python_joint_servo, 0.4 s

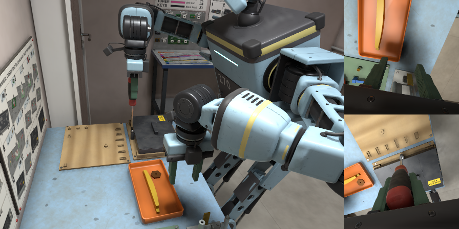R joints 126 16 -92 95 -78 90 88, 465 -16 1042, 1 2 -100, -16 -99 -2, 29. L joints 111 70 -87 126 -90 91 -36, 393 317 958, 0 0 -100, -100 2 0, 51. Torso joints 433. Base. Camera 599 758 1399, -30 -82 -48, -95 29 9
right.servo_j([2.207, 0.281, -1.599, 1.658, -1.356, 1.565, 1.536])
right.gripper.move(0.029)
left.servo_j([1.937, 1.226, -1.521, 2.199, -1.577, 1.582, -0.621])
left.gripper.move(0.051)
torso.move(0.433)
base.move(0.000, 0.000, 0.000)

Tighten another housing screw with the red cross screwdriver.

right.servo_j([2.220, 0.277, -1.633, 1.660, -1.346, 1.532, 2.034])
right.gripper.move(0.000)
left.servo_j([1.938, 1.225, -1.521, 2.196, -1.576, 1.583, -0.621])
